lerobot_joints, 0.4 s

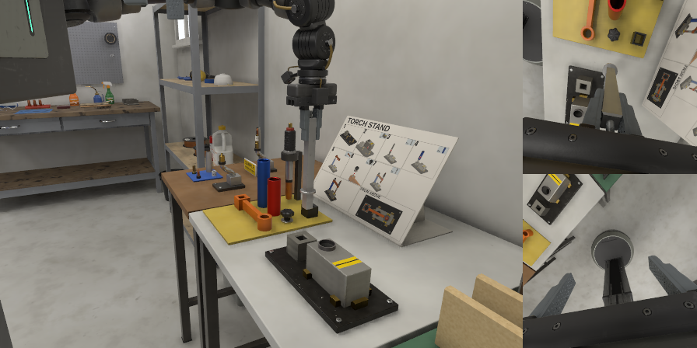R joints 124 10 -85 117 -84 35 -160, 383 -53 497, 0 0 -100, 0 -100 0, 110. L joints 103 40 -118 83 -71 12 -107, 579 378 265, 1 0 -100, 87 50 1, 20. Torso joints 932. Camera 533 -469 432, -8 95 -30, 100 9 0
{"right_j1.pos": 123.8, "right_j2.pos": 10.5, "right_j3.pos": -84.8, "right_j4.pos": 116.8, "right_j5.pos": -83.7, "right_j6.pos": 34.6, "right_j7.pos": -160.2, "right_grip.pos": 100, "left_j1.pos": 103.1, "left_j2.pos": 39.8, "left_j3.pos": -118.5, "left_j4.pos": 83.0, "left_j5.pos": -71.1, "left_j6.pos": 12.1, "left_j7.pos": -107.1, "left_grip.pos": 18, "t1.pos": 932.4}

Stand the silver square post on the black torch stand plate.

{"right_j1.pos": 123.8, "right_j2.pos": 10.5, "right_j3.pos": -84.7, "right_j4.pos": 116.9, "right_j5.pos": -83.7, "right_j6.pos": 34.6, "right_j7.pos": -160.0, "right_grip.pos": 100, "left_j1.pos": 101.5, "left_j2.pos": 32.5, "left_j3.pos": -113.9, "left_j4.pos": 90.3, "left_j5.pos": -72.1, "left_j6.pos": 9.5, "left_j7.pos": -92.7, "left_grip.pos": 1, "t1.pos": 932.4}
